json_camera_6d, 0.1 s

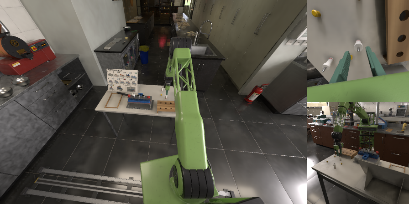R 166 -111 1282, 0 69 72, -9 72 -69, 43. Base. Camera 938, 0 -69 -72
{"arm": {"position": [0.166, -0.111, 1.282], "rotation": [0.996, 0.065, -0.061, -0.089, 0.717, -0.692], "gripper": 0.043}, "base": [0.000, 0.000, 0.000]}

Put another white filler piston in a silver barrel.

{"arm": {"position": [0.162, -0.105, 1.288], "rotation": [0.995, 0.071, -0.067, -0.098, 0.716, -0.691], "gripper": 0.043}, "base": [0.000, 0.000, 0.000]}
